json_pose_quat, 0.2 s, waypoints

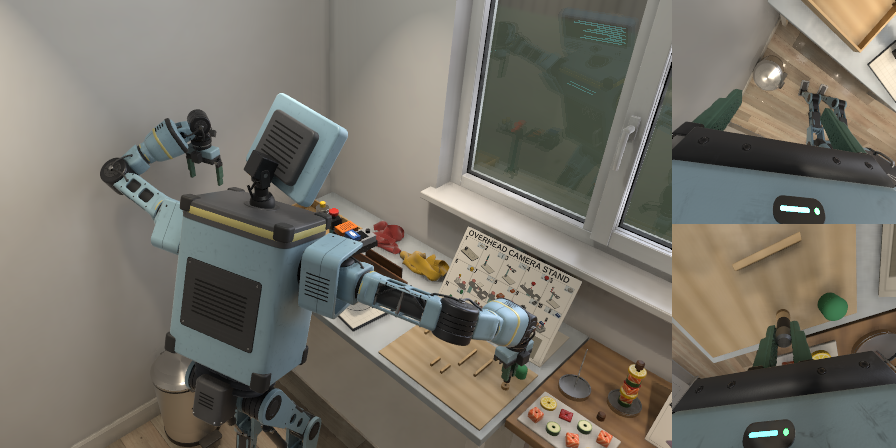R 274 -711 67, 0 -1 -100, 89 -45 0, 19. L 333 420 405, 0 1 -100, 1 -100 -1, 110. Base. Camera -996 -820 1370, 73 40 -55, 48 -88 0
{"right": {"position": [0.274, -0.711, 0.067], "rotation": [0.005, 0.853, 0.523, -0.006], "gripper": 0.019}, "left": {"position": [0.333, 0.420, 0.405], "rotation": [0.005, -1.000, -0.003, -0.001], "gripper": 0.110}, "base": [0.000, 0.000, 0.000]}

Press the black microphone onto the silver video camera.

{"right": {"position": [0.276, -0.702, 0.106], "rotation": [-0.002, 0.849, 0.529, -0.004], "gripper": 0.000}, "left": {"rotation": [0.000, -1.000, 0.000, 0.000]}, "base": [-0.001, 0.000, 0.000]}
